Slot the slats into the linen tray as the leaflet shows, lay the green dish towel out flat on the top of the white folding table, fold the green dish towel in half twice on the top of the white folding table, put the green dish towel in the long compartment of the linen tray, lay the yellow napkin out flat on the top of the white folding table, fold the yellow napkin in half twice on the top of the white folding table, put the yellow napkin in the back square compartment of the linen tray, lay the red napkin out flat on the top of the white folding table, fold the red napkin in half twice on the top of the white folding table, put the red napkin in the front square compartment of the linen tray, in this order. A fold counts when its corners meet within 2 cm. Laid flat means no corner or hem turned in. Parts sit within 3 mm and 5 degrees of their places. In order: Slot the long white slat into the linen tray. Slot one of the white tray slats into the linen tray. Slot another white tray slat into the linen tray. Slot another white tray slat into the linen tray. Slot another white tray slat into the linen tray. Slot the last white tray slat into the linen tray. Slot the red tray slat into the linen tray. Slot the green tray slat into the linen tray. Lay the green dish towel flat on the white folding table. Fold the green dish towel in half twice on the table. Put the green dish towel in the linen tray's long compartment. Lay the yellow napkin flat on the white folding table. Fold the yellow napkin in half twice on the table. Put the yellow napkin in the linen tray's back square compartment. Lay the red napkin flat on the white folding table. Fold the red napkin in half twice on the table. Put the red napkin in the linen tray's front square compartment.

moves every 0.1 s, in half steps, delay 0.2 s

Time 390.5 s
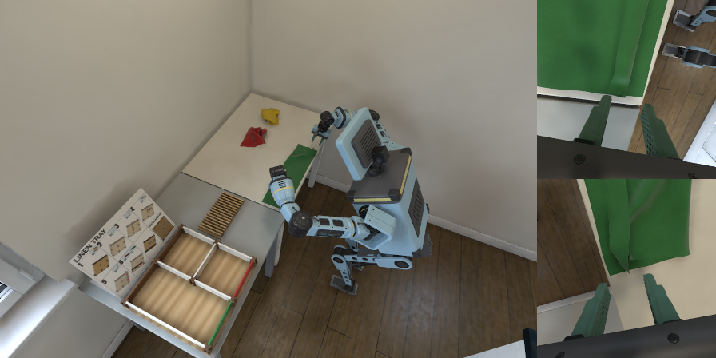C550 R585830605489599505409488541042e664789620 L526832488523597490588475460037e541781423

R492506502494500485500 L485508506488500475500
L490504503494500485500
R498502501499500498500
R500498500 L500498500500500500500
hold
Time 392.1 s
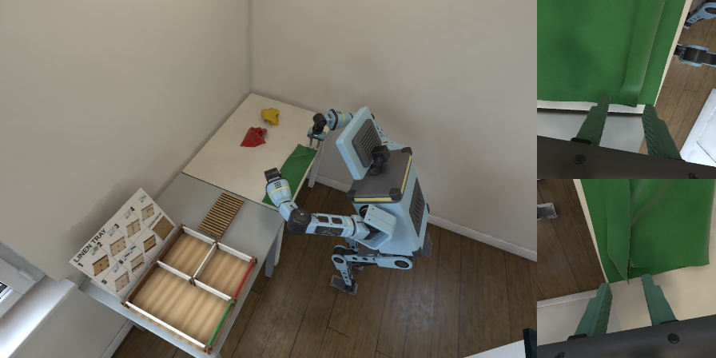C550 R584839606500600500409500541037e660792619 L524840488519598491589479460040e541782420

R501516502 L502514499
R500504500500500500492 L502514499
L505510497
R499498498500500500492 L510502497
R500500500 L511500496
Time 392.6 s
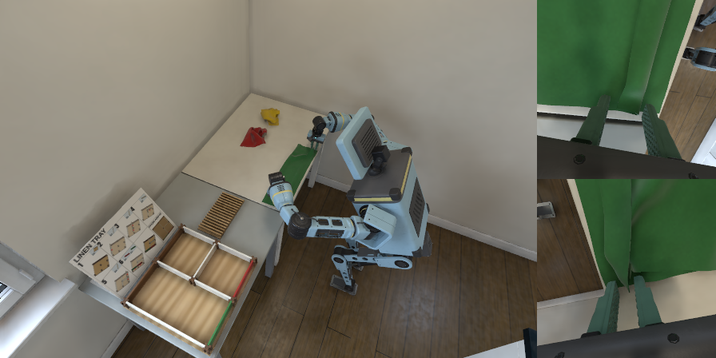C550 R584843606500600500409500541018e660793619 L525844487516599493590483459040e541784418

R500500500500500500495 L510500494
R500500500500500500495 L510498494
L509496495
L507496496
L507496496
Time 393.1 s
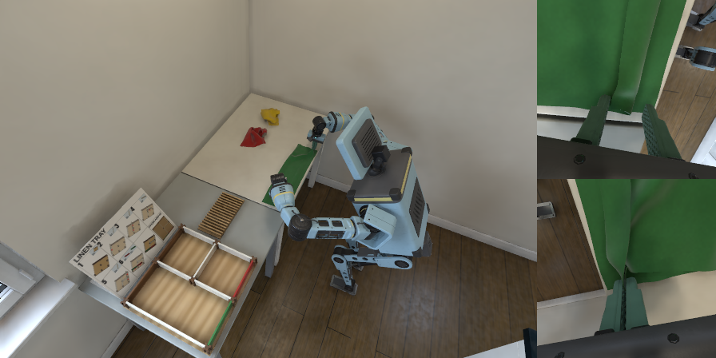C550 R584843606500600500409500541002e660793619 L528844486516599493590483459040e541784416

L509496495
L510496497
L510496497
L507496496
L503498498
